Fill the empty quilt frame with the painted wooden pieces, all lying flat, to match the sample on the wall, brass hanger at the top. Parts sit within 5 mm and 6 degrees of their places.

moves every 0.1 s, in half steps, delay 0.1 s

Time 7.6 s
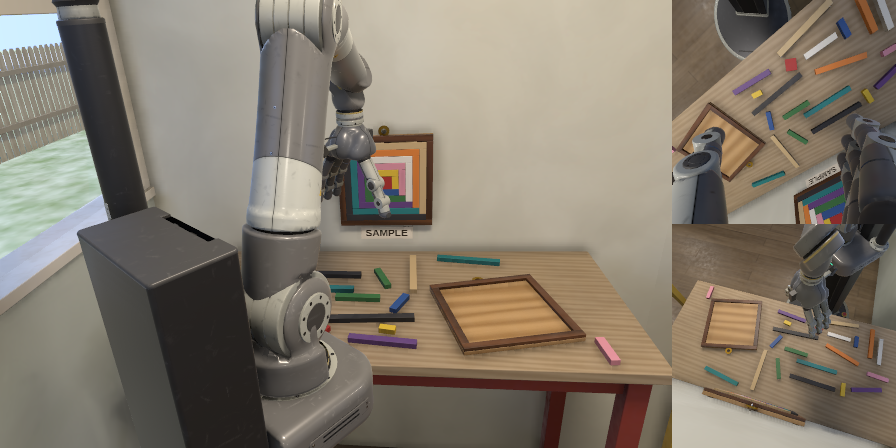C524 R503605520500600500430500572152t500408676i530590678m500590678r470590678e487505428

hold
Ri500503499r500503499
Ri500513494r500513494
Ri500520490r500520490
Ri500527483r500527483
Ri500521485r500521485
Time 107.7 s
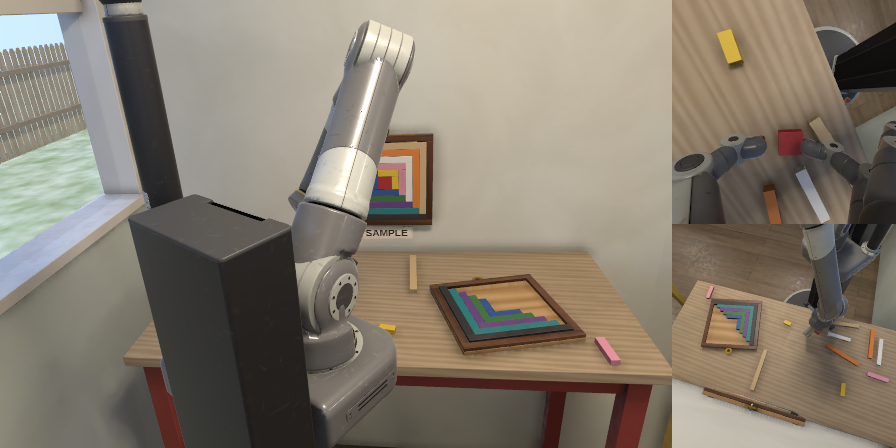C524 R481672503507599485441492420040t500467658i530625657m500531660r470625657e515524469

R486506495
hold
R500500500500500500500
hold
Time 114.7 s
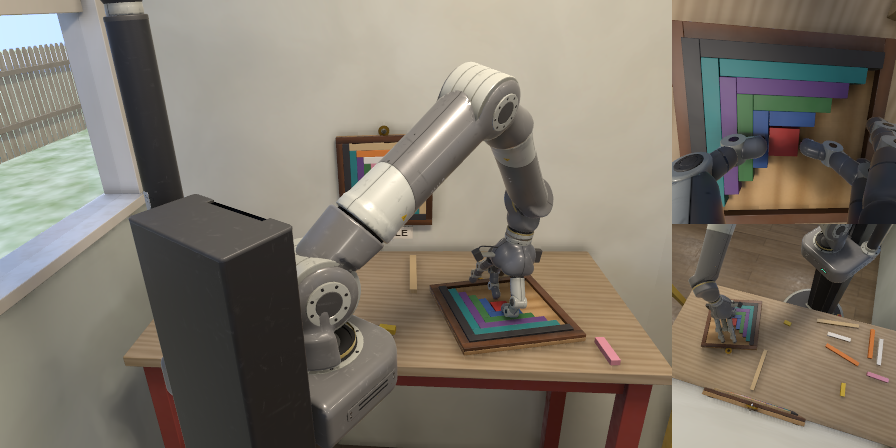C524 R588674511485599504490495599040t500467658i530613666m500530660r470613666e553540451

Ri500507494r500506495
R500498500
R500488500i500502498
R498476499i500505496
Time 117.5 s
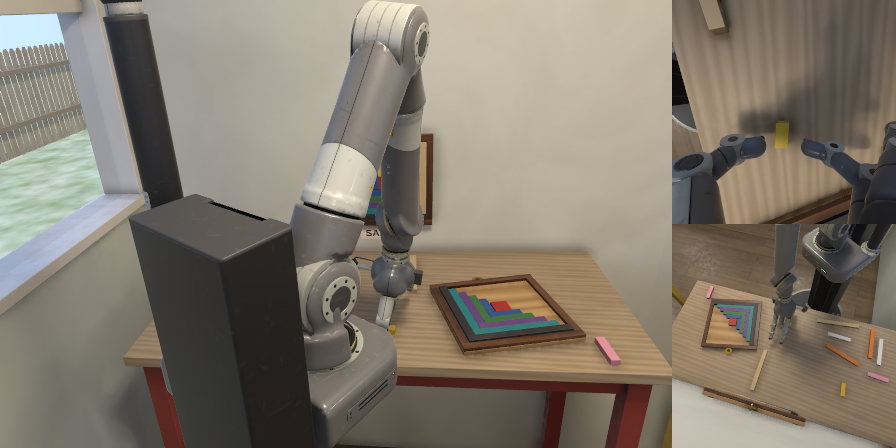C524 R519674500490599512529491595041t500467658i530625657m500531660r470624657e519515451

R499530502m500495500
R500518500t500503500m500495500
R501508498t500502500m500495500
R500502500t500503500
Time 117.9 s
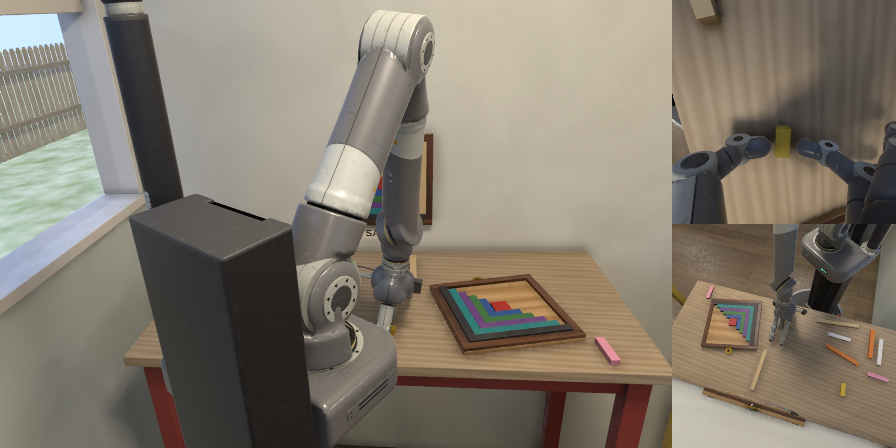C524 R519679500489599512529491595028t500472658i530625657m500524660r470624657e522519456

Rt500503500
Rt500499500
Rt500501499i500497503m500496498r500497503
Rt500505500i500500501m500495500r500501500
Rt500505500m500495500
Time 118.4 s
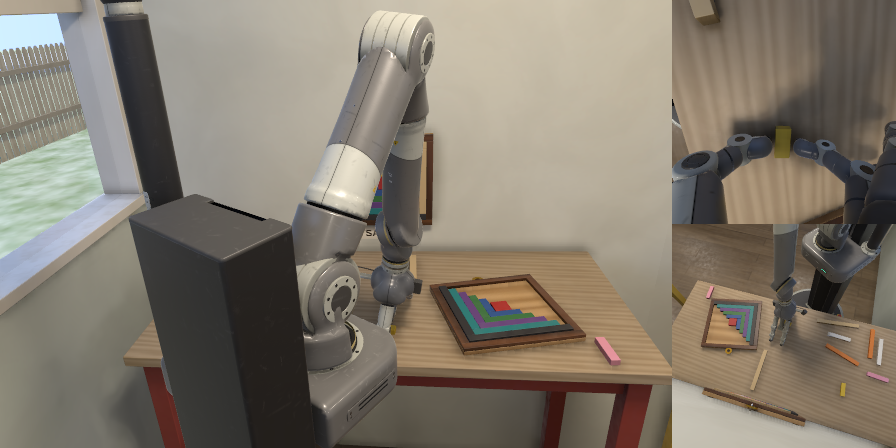C524 R519679500490599512529491595022t500474658i530624657m500520659r470624658e522519456

Rt500505500m500496501
Rt500504500i500501499m500495500
Rt500504500m500495500
Rt500500499m500499499
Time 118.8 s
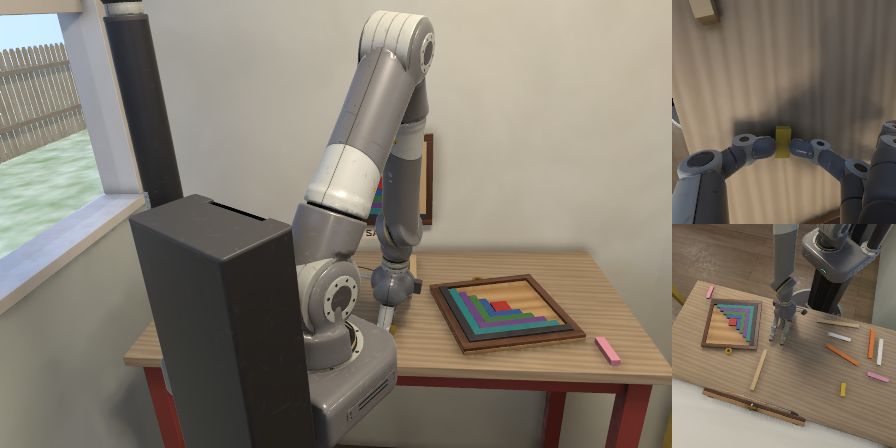C524 R519679500490599512529491595012t500479658i530623658m500515661r470624658e522519456

R500502500499500502500t500501498i500499501m500496497r500498501
R500500500i500496504r500495504
R500492500t500503499i500494505m500495498r500494505
R500484500t500503499i500494505r500497503
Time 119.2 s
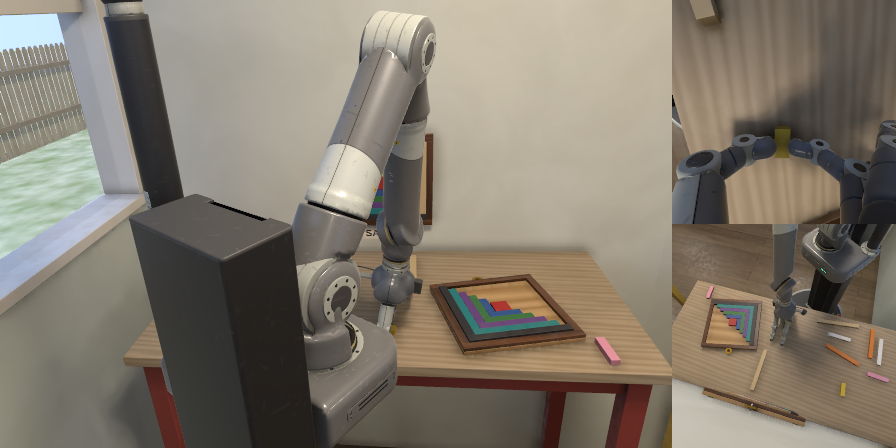C524 R518679500489599512529492595012t500479658i530620661m500515660r470617664e523519456

R501476498i500495504r500499501
R501472498i500496503
R503470499500502500500
R508472503500504500500
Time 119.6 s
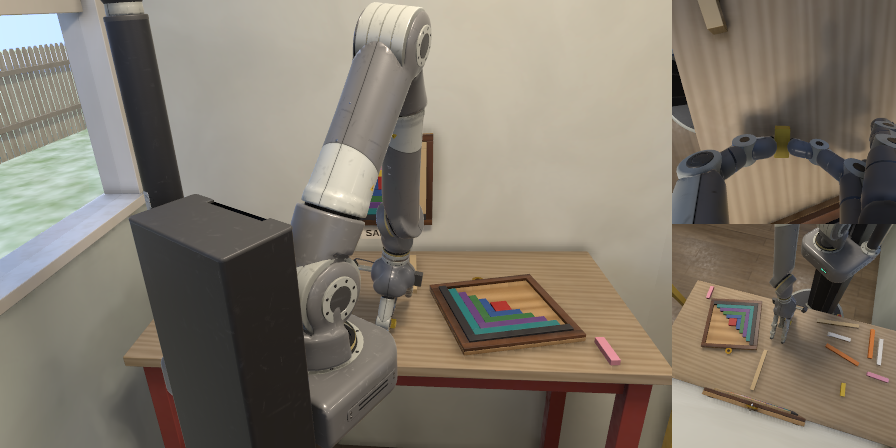C524 R519673500489599512530492595012t500479658i530614666m500514660r470615665e519515451

R527472506500514500500i500498501r500499501
R552474509500526500500
R579482512500536500500i500497502
R597490517500542500500i500496503
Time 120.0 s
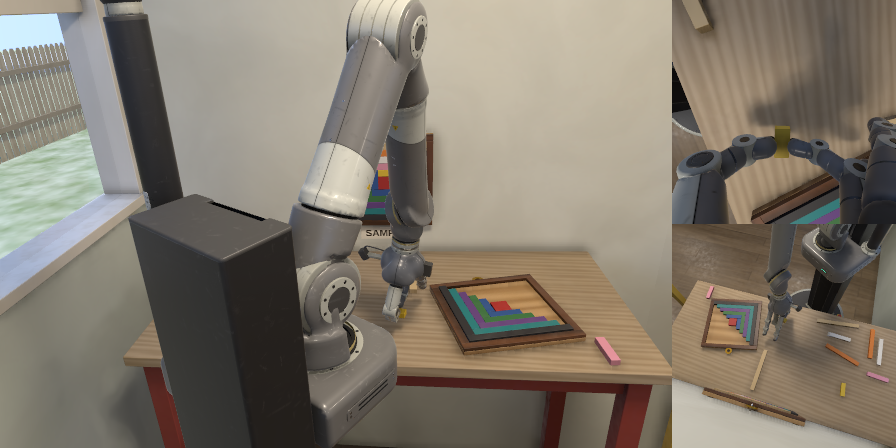C524 R527668501491599514543491590012t500479658i530612667m500514660r470614666e518513447

R610496519500544500500
R612500520500544500500
R613500519500546500500i500500499
R615500520500546500500
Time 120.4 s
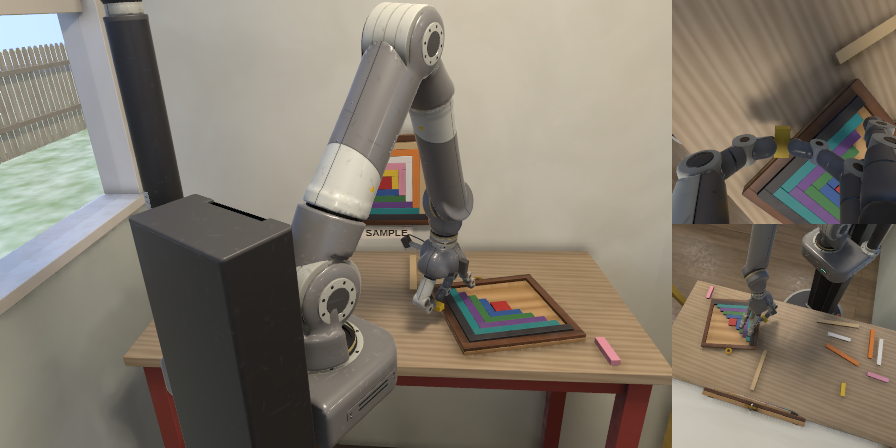C524 R551667505495599516571492570012t500479658i530608670m500514660r470614666e524516448

R614500521501544498500i500499500
R612500520499544497500i500497502
R610502519499544497500
R605504520501542498500
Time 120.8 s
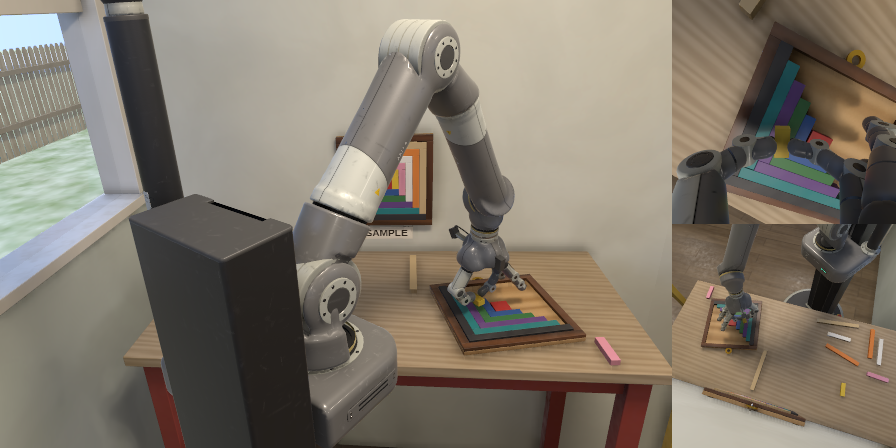C524 R576667509501599516590493542012t500479658i530606670m500514660r470614666e530522453

R590508517501540498500
R571512512499534497500
R548510508499524497500
R527506506501514498500
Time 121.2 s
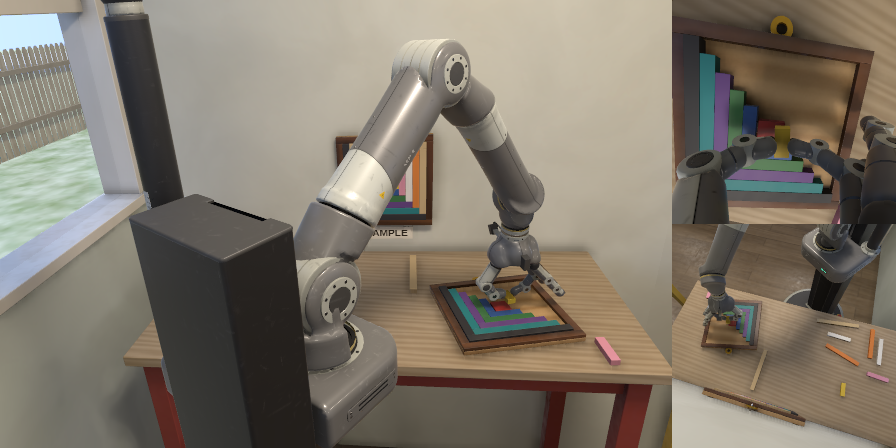C524 R595669512505599514599493516012t500479658i530605671m500514660r470614666e536529460

R513502502501506498500
hold
hold
hold
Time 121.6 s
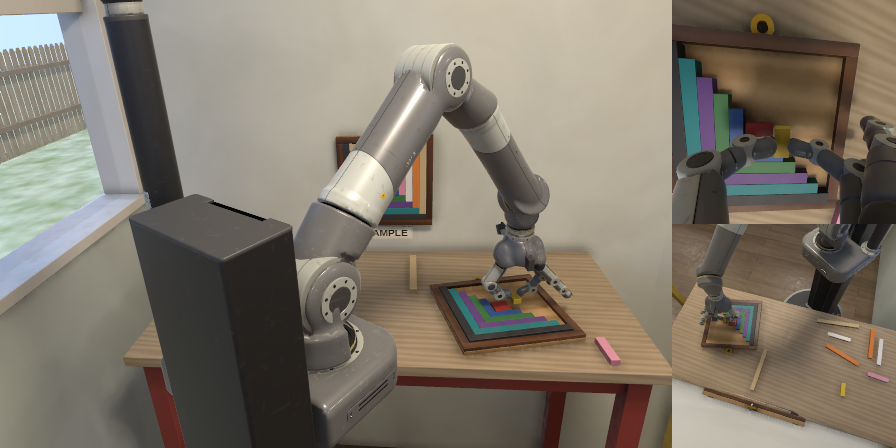C524 R597670513506599514599492511012t500479658i530605671m500514660r470614666e537531461

R499510502
R501518503498500499500
R502522504
R502520501
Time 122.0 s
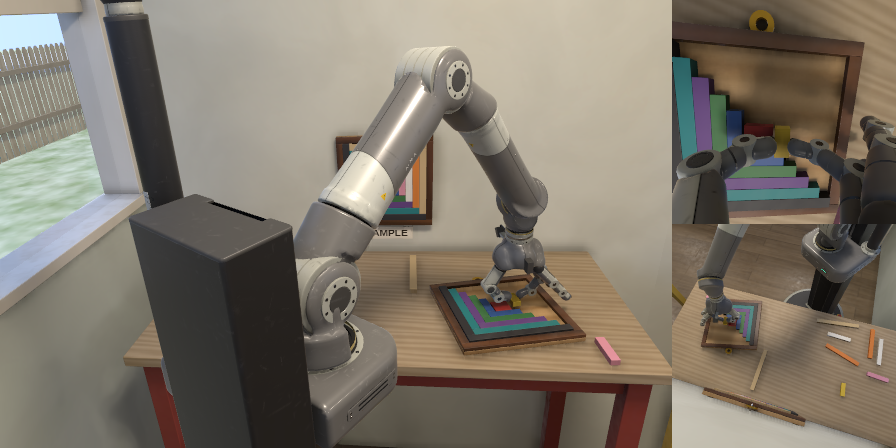C524 R597672513507599514599492511012t500479658i530605671m500514660r470614666e537532462

R496512495
R491504492
R492500494
hold
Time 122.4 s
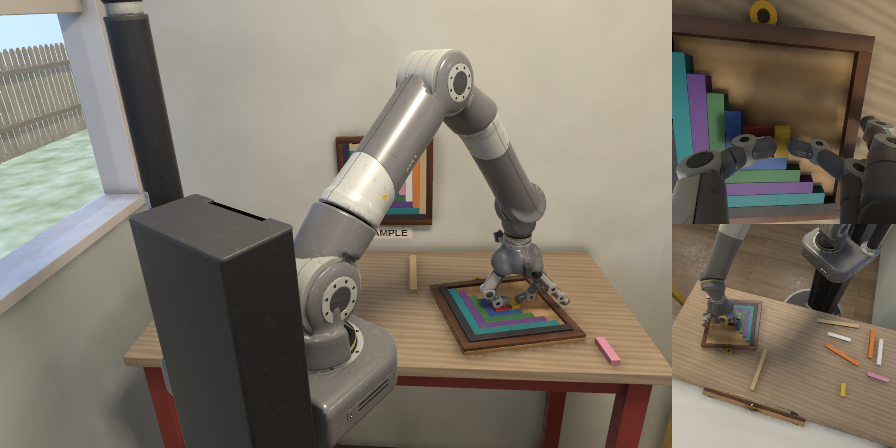C524 R596675512507599514599492511012t500479658i530605671m500514660r470614666e538534463

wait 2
Rt500502499m500497498
Rt500501500m500499500
Rt500499500m500501500
Rt500498500m500502500
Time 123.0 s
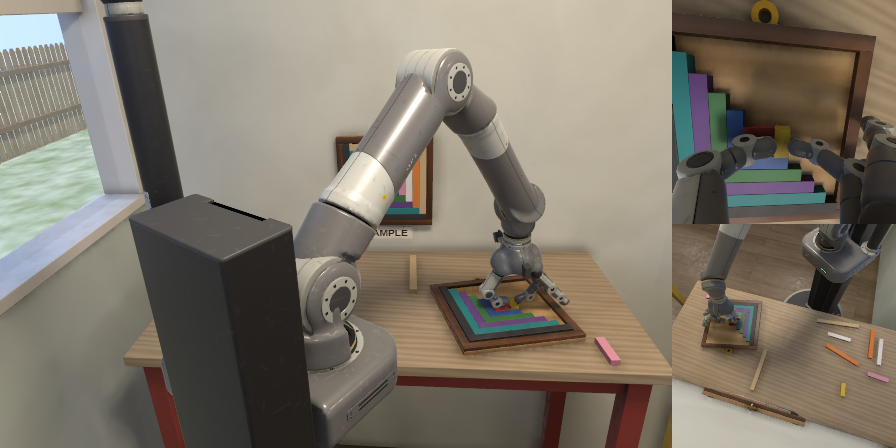C524 R596675512507599514599492511012t500479658i530605671m500514660r470614666e538533463

Rt500496500m500504500
Rt500498500i500509494m500506500r500505496
Ri500514491r500507494
hold
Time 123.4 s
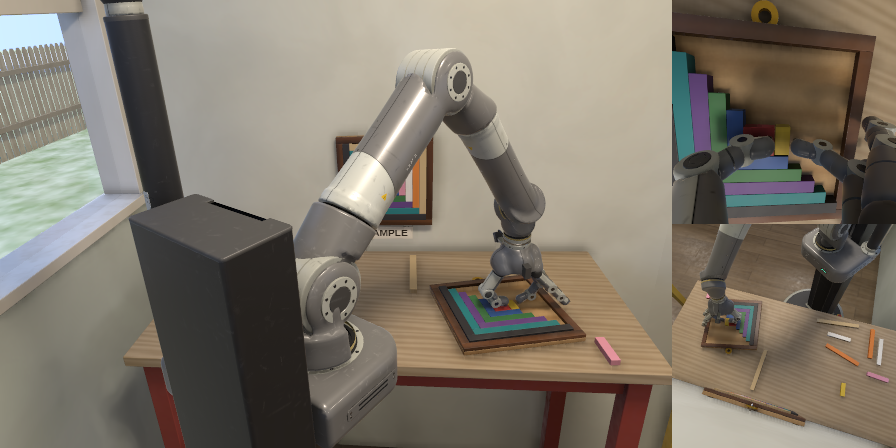C524 R596675512507599514599492511019t500477658i530610668m500519660r470616664e538533463

R500498500i500508494r500505496
R498488499i500505496r500504496
R498476499i500504496r500503497
R488470504i500504497r500502498
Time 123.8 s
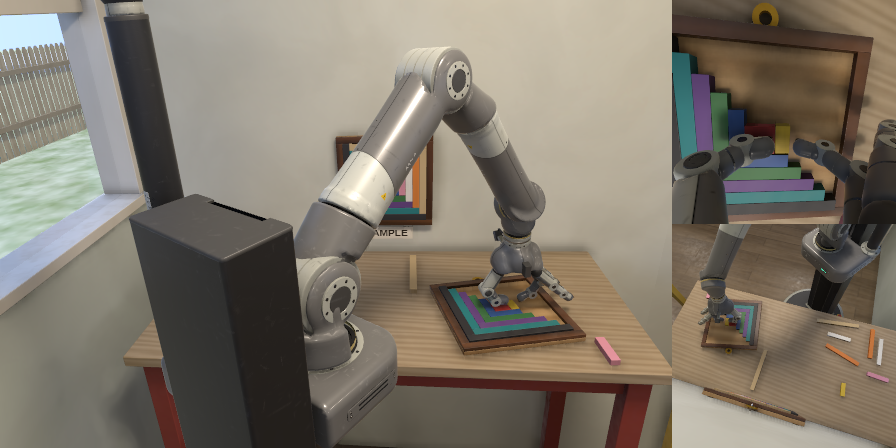C524 R596673512507599514599492511021t500476658i530621660m500521660r470622660e537533463

R474472509498502499500r500503497
R449482518i500502498
R425490529500502500500r500505496
R406496535500502500500r500503497
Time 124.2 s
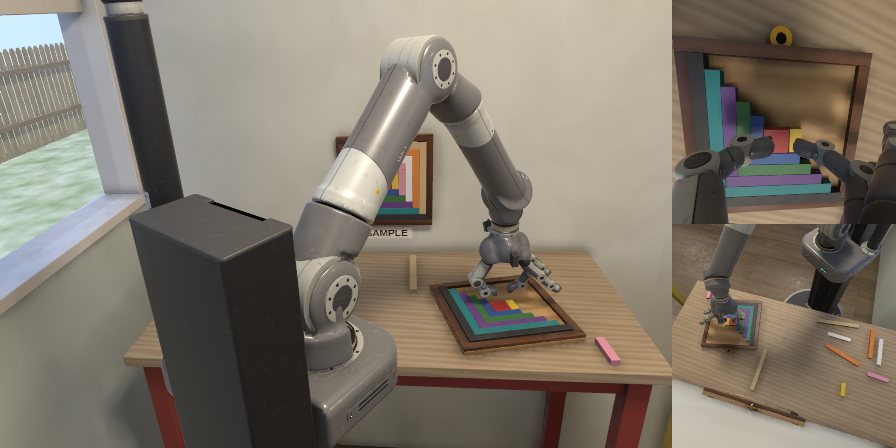C524 R588668515507599513599491510021t500476658i530624657m500521660r470620662e531528463

R394500539498504499500r500503497
R389500543r500505496
R390500541501502498500r500505496
R390500541501502498500
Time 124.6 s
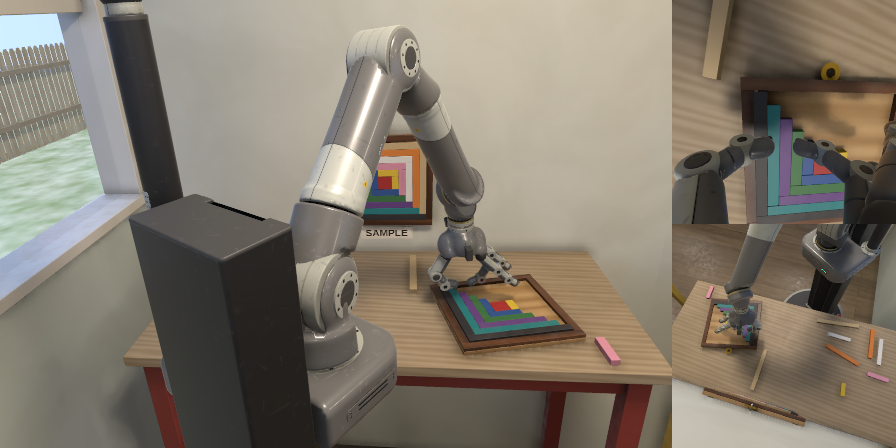C524 R565667525509599513599490508021t500476658i530624657m500521660r470621661e518524468

R390500541501502498500r500503497
R389500543500502500500
R391500540500504500500
R393500541
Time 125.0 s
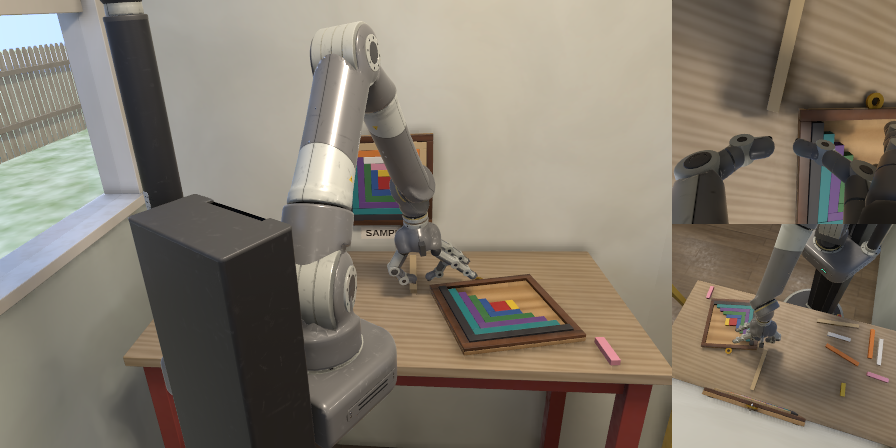C524 R541668534510599514599489505021t500476658i530624657m500521660r470624657e502522472

R391500542499502497500
R389500543499502497500
R389500543501502498500
R391500540501502498500
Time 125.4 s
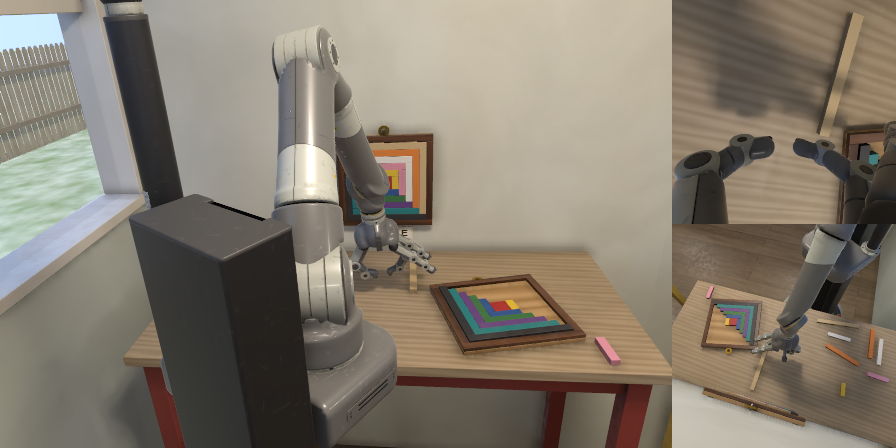C524 R514667545512598514599488503021t500476658i530624657m500521660r470625657e481524477

R391500540500504500500
R390500541
R391500542501502498500
R390500541501502498500
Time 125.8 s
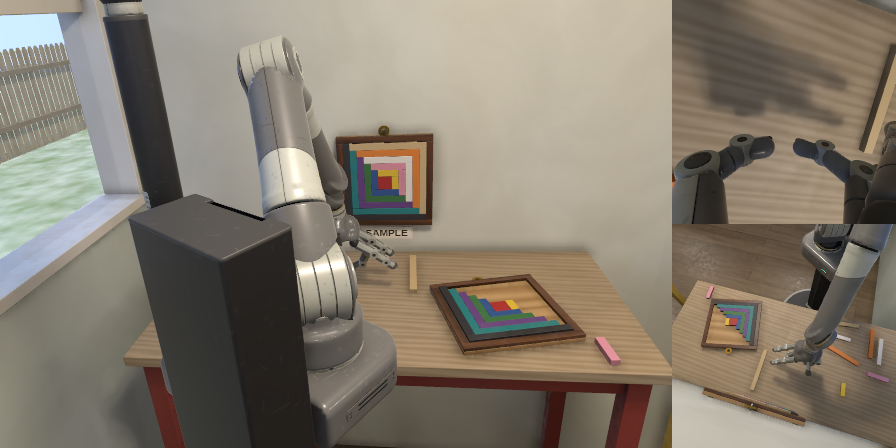C524 R493668553513598513599487501021t500476658i530624657m500521660r470625657e469527478

R390500541501502498500
R390500541501502498500
R393500541501502498500
R393506541501502498500
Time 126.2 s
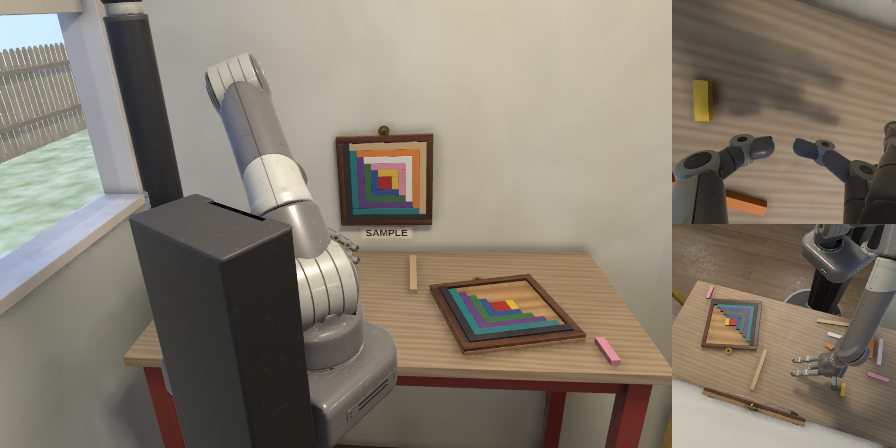C524 R469667562514598513599486499021t500476658i530624657m500521660r470625657e454533479

R397512539500502500500
R413520533500502500500
R432526526501502498500
R454522517
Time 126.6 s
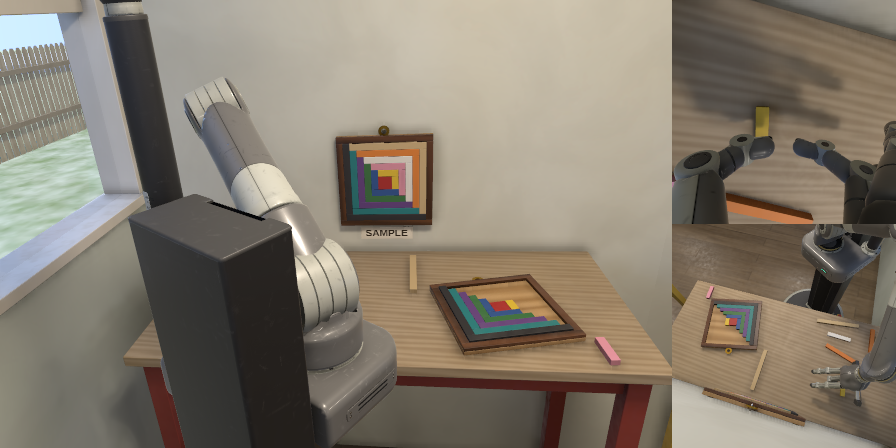C524 R448671571516598513599484497021t500476658i530624657m500521660r470625657e442543482

R473514511
R488506504
hold
hold
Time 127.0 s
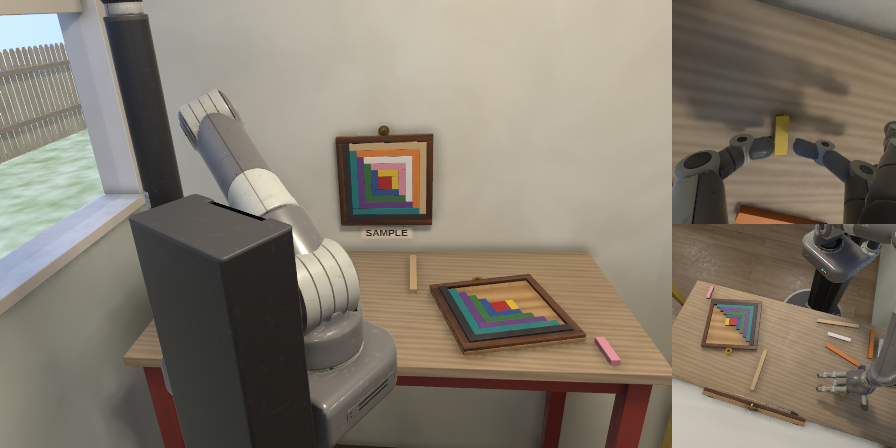C524 R442674573516598513599484496021t500476658i530624657m500521660r470625657e438549483

R503500499
hold
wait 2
R502498501
hold
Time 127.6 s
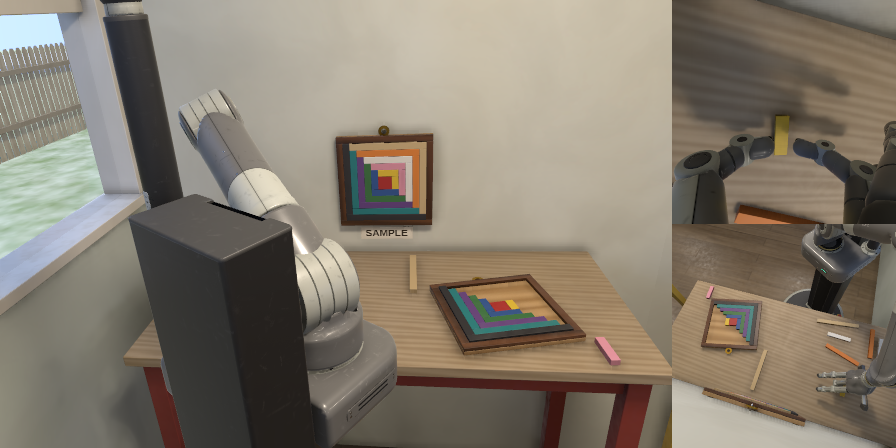C524 R442674573516598513599484496021t500476658i530624657m500521660r470625657e438548483

hold
hold
R501516498
R501530498
R502530501
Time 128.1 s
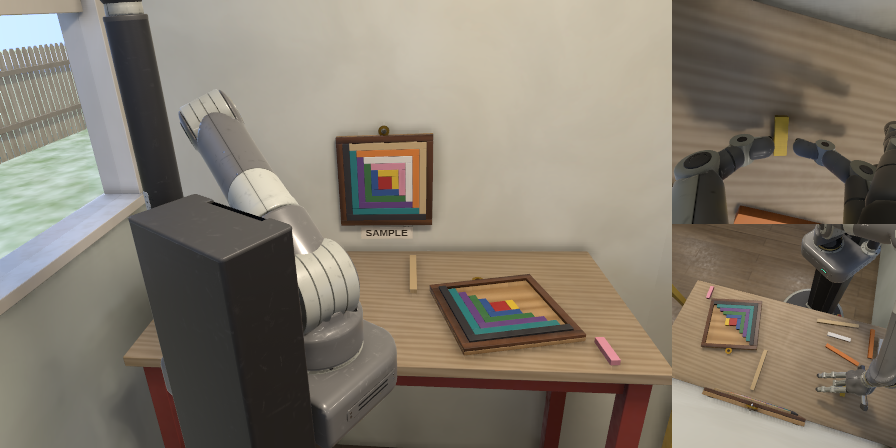C524 R443675573516598513599484496021t500476658i530624657m500521660r470625657e438549484

R499518502
R501508498
R501502498
hold
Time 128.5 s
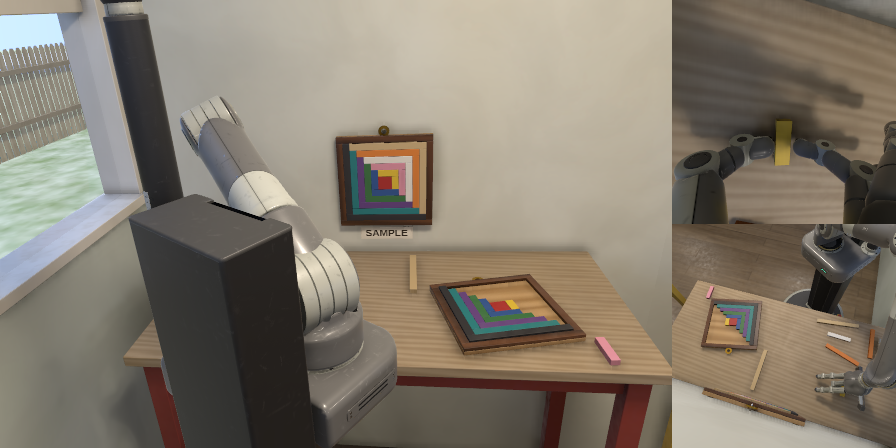C524 R443679573516598513599484496021t500476658i530624657m500521660r470625657e438552485

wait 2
Rt500504500m500495500
Rt500505500
Rt500505500m500495500
Rt500504500m500495500
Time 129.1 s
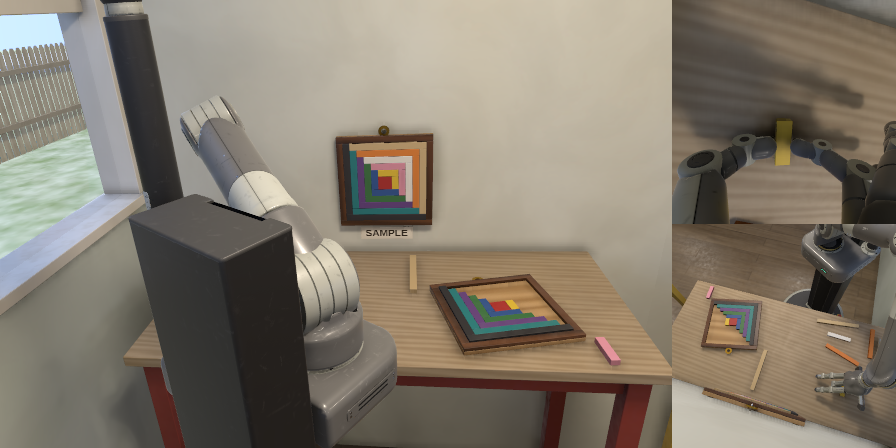C524 R443679573516598513599484496014t500480658i530624657m500517660r470625657e438552485

Rt500499499m500499499
Rt500500498i500497503m500496497r500496503
R500500500t500501498i500493506r500493506
R500494500t500502499i500493506m500496498r500492506
R500484500i500492506m500496499r500492506
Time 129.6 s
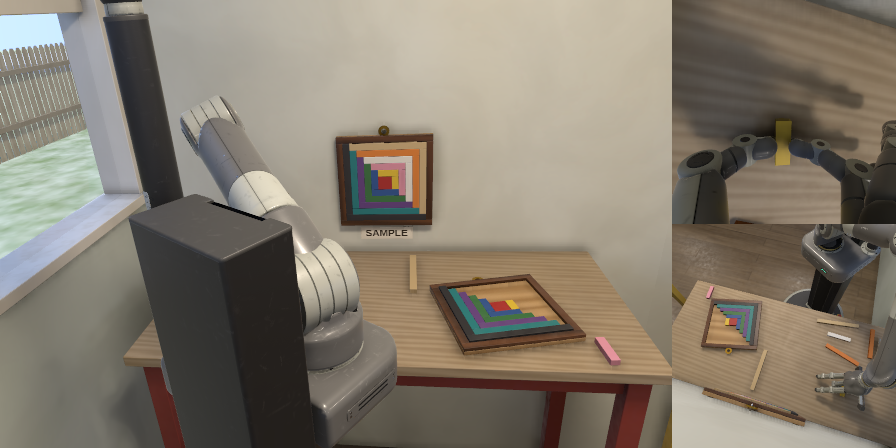C524 R443679573516598513599484496012t500480657i530622659m500516660r470621660e438552485

R501474498i500492506r500492506
R501470498i500492506r500493505
R503468499500502500500t500503499i500493505r500493505
R509470497500504500500
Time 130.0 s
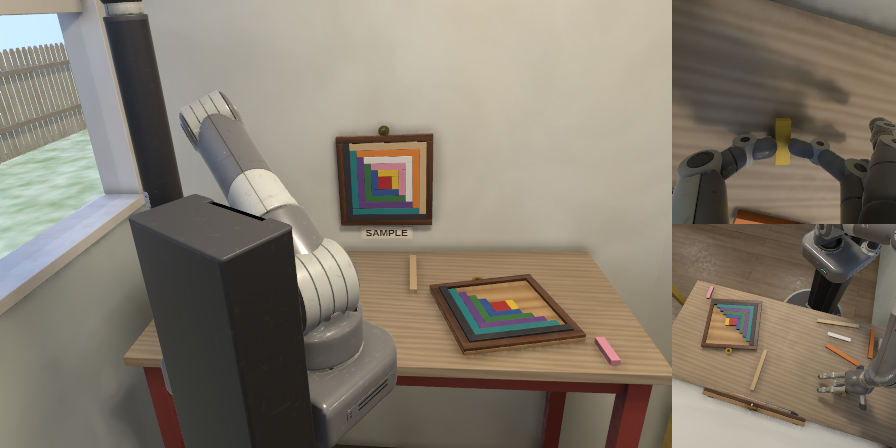C524 R443675573516598513599484496012t500480658i530612667m500515660r470612667e439549484

R528472490500510500500i500498501r500496502
R550472483500516500500
R576480474499522502500i500499501
R595488467500528500500i500498501
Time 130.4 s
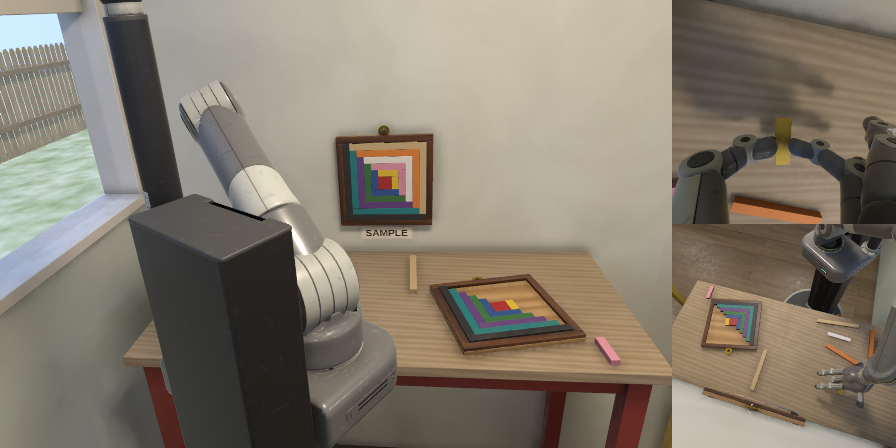C524 R449668571517598513598484489012t500480658i530608670m500515660r470606671e441544481

R606496465500530500500
R610500463498530499500i500500499
R611500464498528499500i500499500
R610500463500530500500
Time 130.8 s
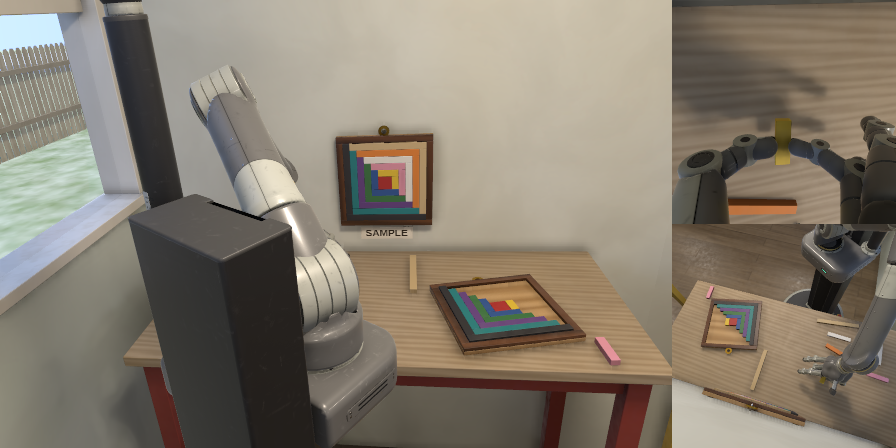C524 R471667563519598509594485468012t500480658i530606671m500515660r470605670e447538480

R610498463500530500500
R610500463498528499500e546488507
R612500463498528499500e548490508
R611498461498528499500
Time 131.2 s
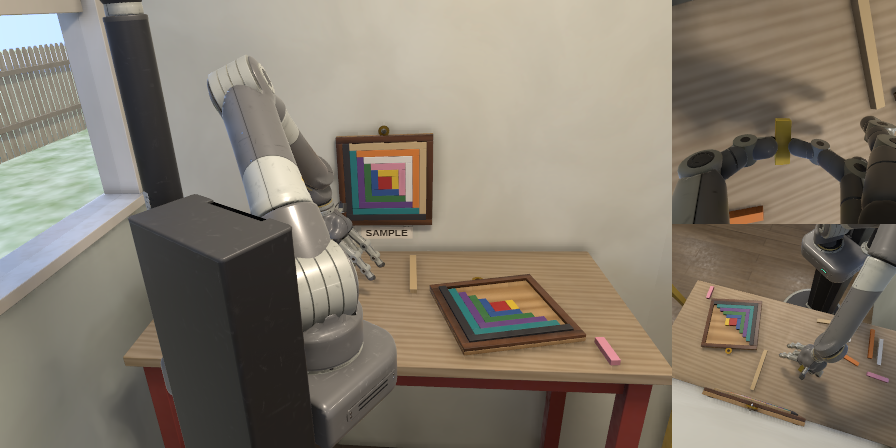C524 R495667554520598504584485448012t500480658i530605671m500515660r470605670e457534481

R610498463500530500500
R608500465500530500500
R611500464498528499500
R608500462498528499500
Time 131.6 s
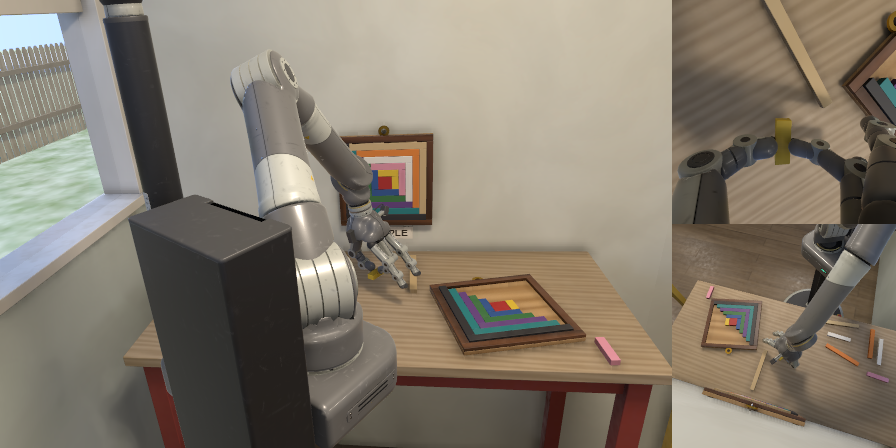C524 R519667546520598499570485431012t500480658i530605671m500515660r470605670e467533484

R608500462501530498500
R611500461501530498500
R612500463500528500500
R611498464500528500500
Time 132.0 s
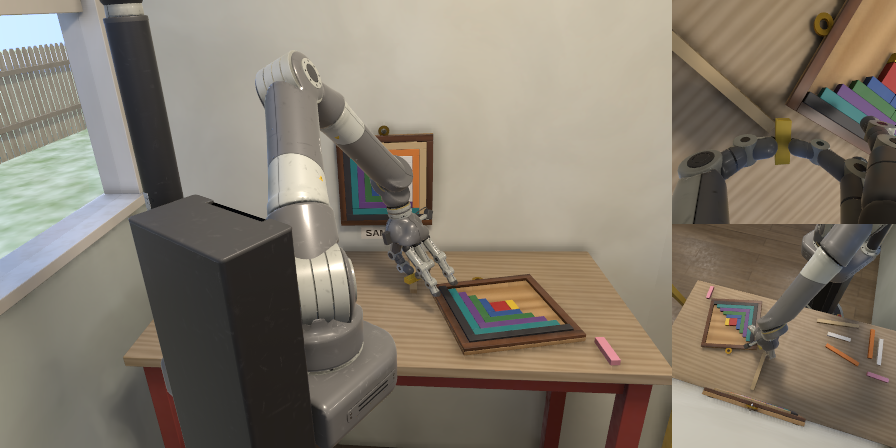C524 R544667537520598495553485417012t500480658i530605671m500515660r470605670e478535487

R610498463500528500500
R610500463500528500500
R608502465501530498500
R603506466501528498500
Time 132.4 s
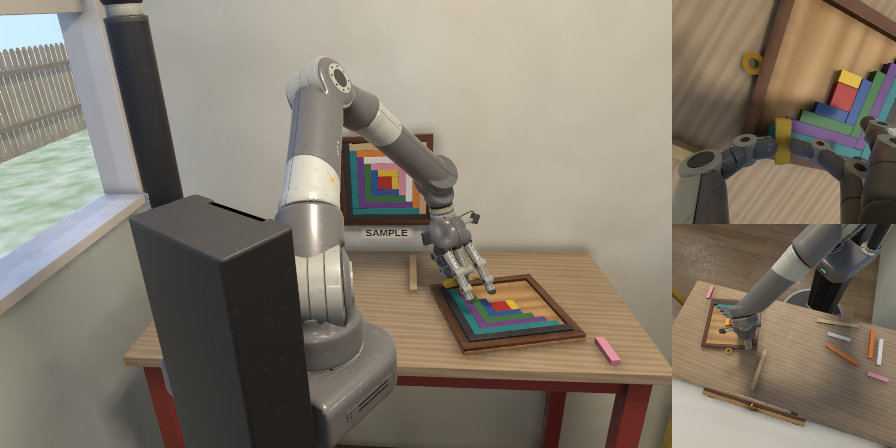C524 R568667528518598490534485407012t500480658i530605671m500515660r470605670e491539490

R586508469500524500500
R570510475500522500500
R547510484501516498500
R528506490501510498500
